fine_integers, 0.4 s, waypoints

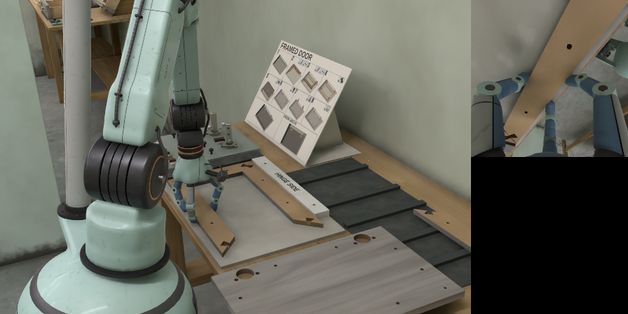R 168 243 7, 0 0 -100, -100 0 0, 59, tips 0 -43 147, 31 18 145, -28 18 145. Base. Camera -208 -932 699, 35 84 -41, 91 -41 -5
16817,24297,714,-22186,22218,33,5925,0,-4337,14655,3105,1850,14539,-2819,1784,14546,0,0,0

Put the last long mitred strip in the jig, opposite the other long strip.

16898,24480,514,-22192,22224,34,4359,0,-2650,14269,3168,938,14422,-2699,644,14351,-7,14,0
